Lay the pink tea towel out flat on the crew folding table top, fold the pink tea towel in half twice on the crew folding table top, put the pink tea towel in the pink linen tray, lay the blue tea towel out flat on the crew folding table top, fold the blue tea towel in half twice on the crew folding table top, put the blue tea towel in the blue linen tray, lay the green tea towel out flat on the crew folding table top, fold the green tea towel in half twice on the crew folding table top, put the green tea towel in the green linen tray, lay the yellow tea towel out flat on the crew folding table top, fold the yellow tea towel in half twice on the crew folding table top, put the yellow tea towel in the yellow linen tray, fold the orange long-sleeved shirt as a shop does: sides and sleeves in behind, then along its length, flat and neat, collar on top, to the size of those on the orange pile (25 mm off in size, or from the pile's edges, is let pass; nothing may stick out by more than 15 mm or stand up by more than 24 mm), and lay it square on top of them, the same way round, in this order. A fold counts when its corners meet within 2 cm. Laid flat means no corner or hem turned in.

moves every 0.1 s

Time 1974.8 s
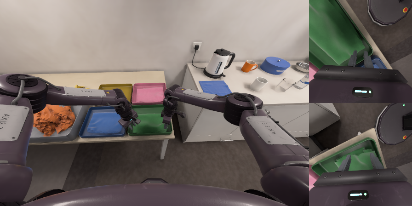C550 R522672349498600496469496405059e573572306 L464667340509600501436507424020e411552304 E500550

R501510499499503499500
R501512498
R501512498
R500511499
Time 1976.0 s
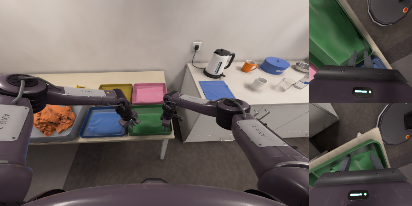C550 R522683349499600495468495405059e568577306 L464667341509600501436507424020e411552304 E500550

hold
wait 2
R500503498
R500503498499500500500
R500503498498500501500
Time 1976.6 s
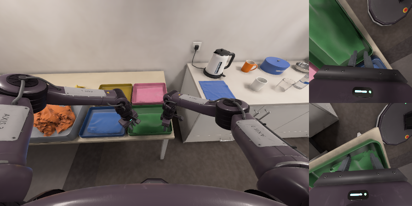C550 R521683350499600495468494405059e567577306 L464667341509600501436507424020e411552304 E500550

R500503498498500501500
R501504498498500501500
hold
R501504497
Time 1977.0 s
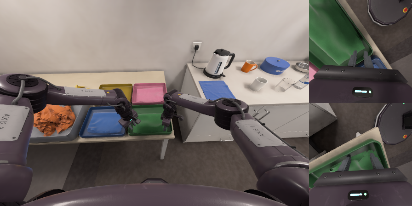C550 R521683350497600493468492406059e566578306 L464667341509600501436507424020e411552304 E500550

hold
hold
R501504497499500500505
hold
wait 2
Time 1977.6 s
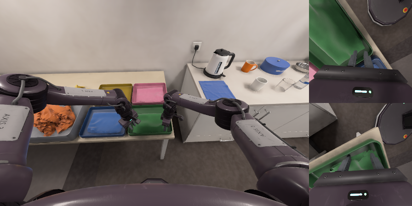C550 R521683350497600493468492406063e567578306 L464667341509600501436507424020e411552304 E500550

hold
hold
R501504498498500500504
hold
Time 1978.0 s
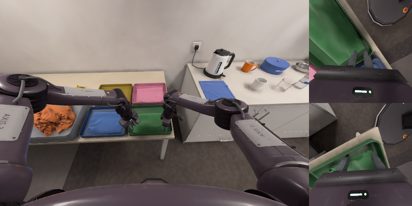C550 R521683350497600492468492406067e566578306 L464667341509600501436507424020e411552304 E500550

R502504498499500500505
R502504499500499499500
R502504500500498499505
R502504501499497500500
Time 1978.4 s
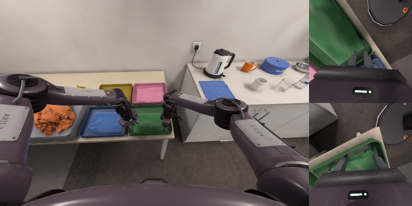C550 R521683350498600493470493405076e566577306 L464667341509600501436507424020e411552304 E500550

R502504501499498500505
R502504501499498500500
R502504500499498500500
R502504500499497499500
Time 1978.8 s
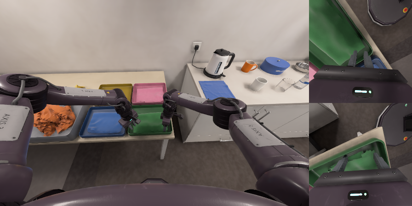C550 R521683352498600494473493404080e565577307 L464667341509600501436507424020e411552304 E500550

R502504500500497499500
R501504500
R502504500499498500500
hold
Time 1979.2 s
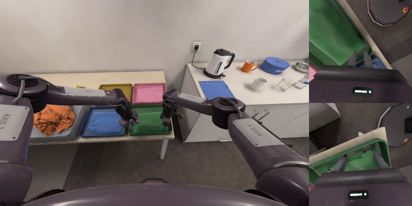C550 R521683353499600495476495403080e564577307 L464667341509600501436507424020e411552304 E500550

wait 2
R501503497
R501502497
R502499497
R502497497499500500497
R501494497
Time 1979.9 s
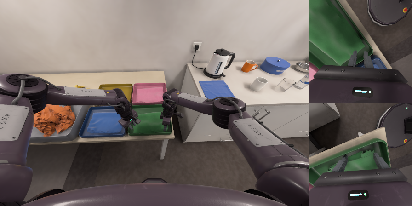C550 R521682352499600494477494403081e564576306 L464667340509600501436507424020e411552304 E500550

R501491497500499500492
R501488498501498500500
R502487498502496501486
R502487497502495501500
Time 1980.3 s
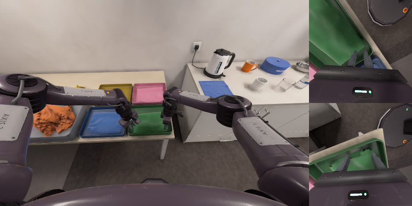C550 R522678352498600496480495402067e568574307 L464667340509600501436507424020e411551304 E500550

R503487497502496501494
R502487498503496501500
R502488497503496501500
R502492497502497501500
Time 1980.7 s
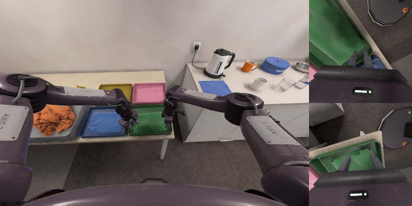C550 R522673351497600499486499401061e574571306 L464667340509600501436507424020e411551304 E500550

R502495499
R500498499500499500500
R500499499
hold
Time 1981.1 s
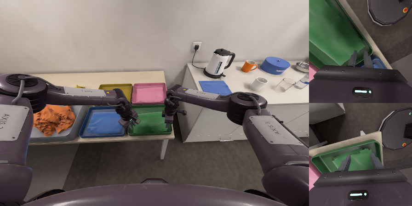C550 R523672351497600500488499401061e575571306 L464667340509600501436507424020e411551304 E500550

hold
R501499499500499500500
R502500500500498499496
R503501502500495499500
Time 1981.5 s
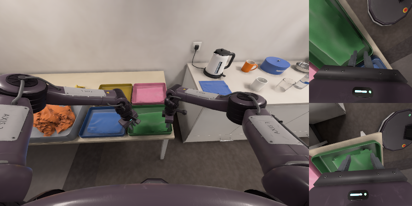C550 R523672352498600500490499400061e575571306 L464667340509600501436507424020e411551304 E500550

R504502504500492499494
R505504504500492498504
R504506504500493498500e488498503
R502508502500495499500
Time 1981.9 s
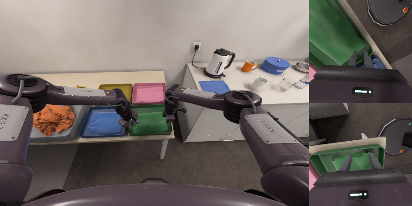C550 R525674354500600499502499400055e572569307 L464667340509600501436507424020e411551304 E500550

R502509500
R501510498500499500500
R500510498
R500510498
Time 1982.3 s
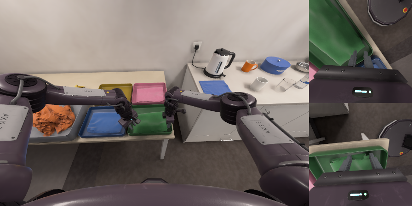C550 R525678354500600499504499400055e569571307 L464667340509600501436507424020e410551304 E500550

R501509499
R500507500
R500505499
R501505498
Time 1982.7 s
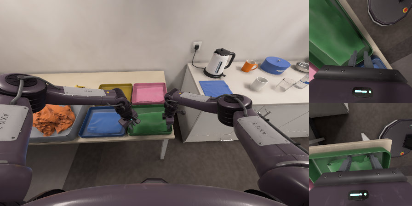C550 R525682354500600499503499400055e568574307 L464667340509600501436507424020e411551303 E500550

R501504498
R501503498
R500502499
hold
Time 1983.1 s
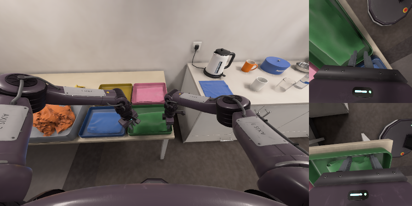C550 R525683354500600499503499400055e567574307 L464667340509600501436507424020e410551304 E500550

hold
hold
R501500498
R501499498
R501498499
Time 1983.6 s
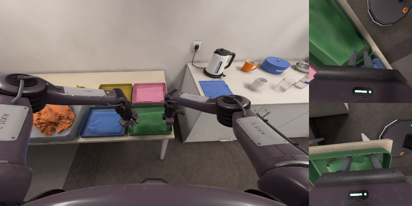C550 R525683354500600499503499400054e567574307 L464667340509600501436507424020e411551304 E500550

R501497499501499500500
R501497498501498500500
R502498498500498500500
R502500499500498500500
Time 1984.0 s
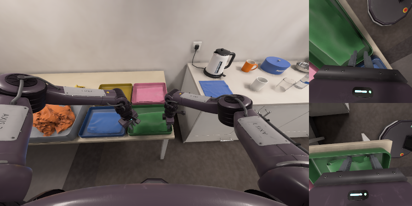C550 R525682354500600499506499400055e568574307 L464667340509600501436507424020e410551304 E500550

R501502499
R500503498
R500502498
hold
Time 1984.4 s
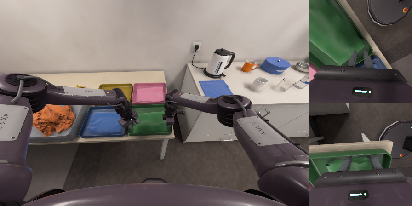C550 R525683354500600499507499400054e568574307 L464667340509600501436507424020e411551304 E500550

hold
R500501498500500500503
hold
R500501498500500500507
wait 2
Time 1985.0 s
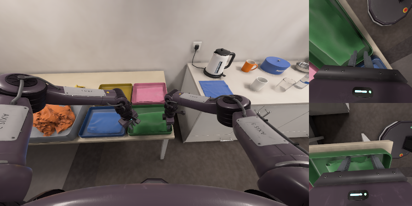C550 R525683354500600499507499400061e567574307 L464667340509600501436507424020e411551304 E500550

hold
R501501498501500500504
hold
R501501497500501500503
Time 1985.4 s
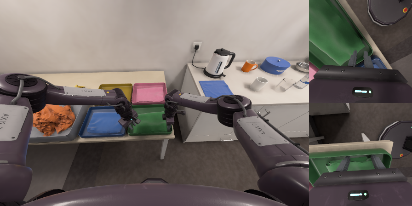C550 R525683354500600500507500400068e568574307 L464667340509600501436507424020e411551304 E500550

R501501496
R501501495500500499504
R501501495
R501501496500500500500
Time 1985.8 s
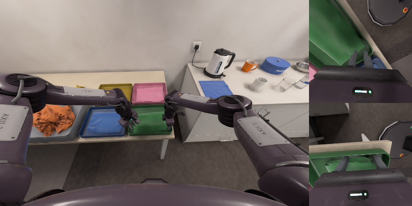C550 R525683353500600500506500400072e568574307 L464667340509600501436507424020e411551304 E500550

R500501496
R500501495
R500501495500501500500
R501501496
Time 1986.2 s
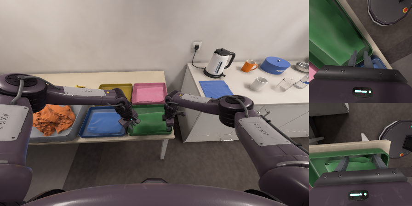C550 R525683352500600500506500400072e569574306 L464667340509600501436507424020e411551304 E500550

hold
R501501497
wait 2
R501500498
R501499498
R501496498
R501493498
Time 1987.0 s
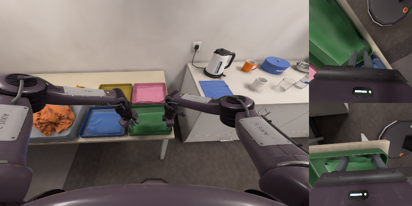C550 R525682352500600500505500400072e570574306 L464667340509600501436507424020e411551304 E500550

R500490499500501500500
R498488499500503500500
R496486500500504501500
R495484500500505501500
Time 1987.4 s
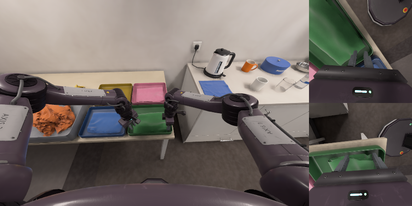C550 R524678352499600500502500400072e571572307 L464667340509600501436507424020e410551304 E500550

R495483500500506501500
R495483500500506501500
R496484500500506501500
R495485500500506502500
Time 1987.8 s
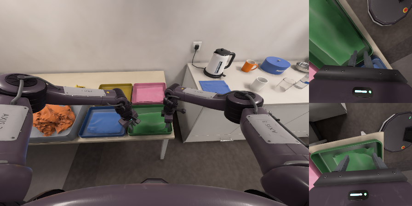C550 R521670352498600500493500400072e573570307 L464667340509600501436507424020e410551304 E500550

R497490499500504501500
R498494499500502500500
R499497499500501500500
hold
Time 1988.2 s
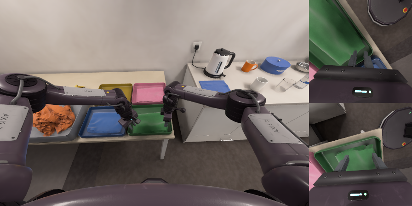C550 R520668353497600500488500401072e573569307 L464667340509600501436507424020e410551304 E500550

hold
R501500497500500500496
R500502496500499500467
R499504493500497500500
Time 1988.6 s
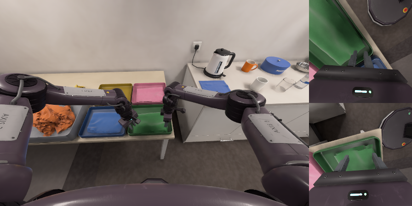C550 R520668352497600500489499401065e573569307 L464667340509600501436507424020e410551304 E500550

R499506491500496500460
R499508489501495500460e499501500
R499509489501495500460
R499510491500496500471
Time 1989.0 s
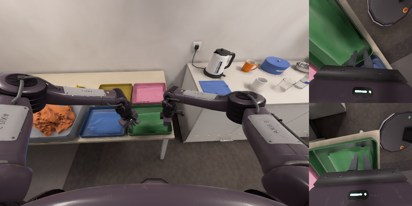C550 R519672348497600500496500400008e574570307 L464667340509600501436507424020e410551304 E500550

R500511493
R500512495500499500500
R500511497
R500509497
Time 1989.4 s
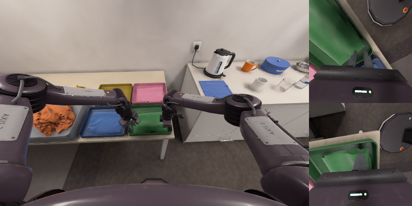C550 R519678346497600500498500400000e573572306 L464667340509600501436507424020e411551304 E500550

R501508496
R501506496
R501504496
R501504495
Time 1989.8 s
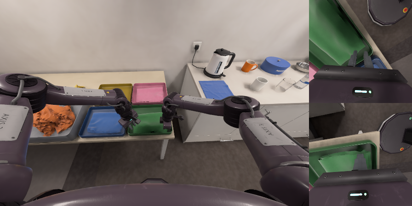C550 R519680345497600500498500400000e573574306 L464667340509600501436507424020e411551304 E500550

R501504495
R502504495
R502503495
R501502496
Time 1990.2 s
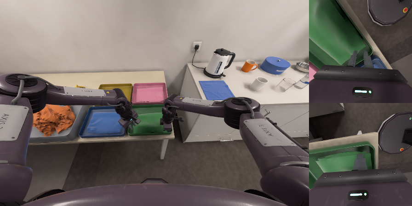C550 R520682344497600500498500400000e574575305 L464667340509600501436507424020e411551304 E500550

hold
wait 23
R501499499
R501497499
R500495499
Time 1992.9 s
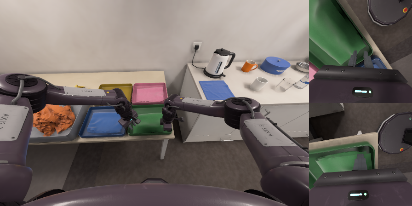C550 R520682343497600500498500400000e574575305 L464667340509600501436507424020e411551304 E500550

R500493500
R500491501500500500514
R501489503500501500512
R501487506500502501524
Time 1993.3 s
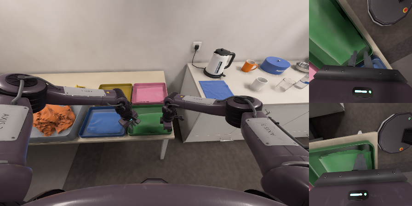C550 R520678344497600500497500400000e575573306 L464667340509600501436507424020e411551304 E500550

R501486508500503500500
R501486508500504500526
R500486508500503500500
R502487509500503500536
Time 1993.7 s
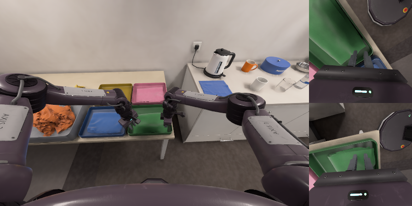C550 R520672348497600500493500400028e575571306 L464667340509600501436507424020e411551304 E500550

R500487509500503500500
R500488508500503500508
R500491505500502500500
R501495503
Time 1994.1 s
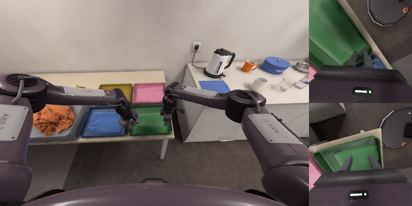C550 R520668352497600500488499401050e574569307 L464667340509600501436507424020e411551304 E500550

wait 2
R500499499
hold
R500499499500500500503 L500499499500500500503
R500500500 L501500501500498500500
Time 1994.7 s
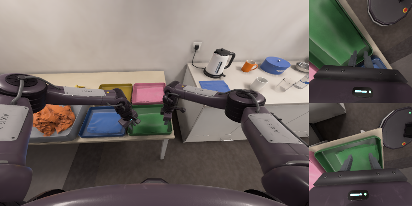C550 R520667353497600500488499401050e573569307 L464667340509600501436507424020e410551304 E500550

R499501502501500500485 L502501505500495501494
R498502505502498500500 L503502511500490501500
R497503508502497500470 L504503517501486500486
R496504510502497500500 L504504519501484500500
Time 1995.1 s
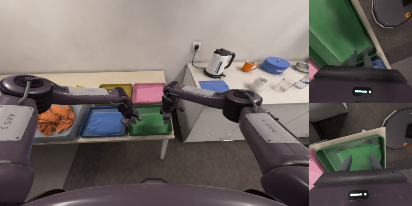C550 R519668355497600501490501400053e571569308 L465668344508600502445506417019e413554305 E500550

R495504510503497500460 L504505519501483501495
R496503510503497500469 L505505520501482501500
R496503510503497500473 L505505519501482500495
R496505509502497500500 L505505518502484500500
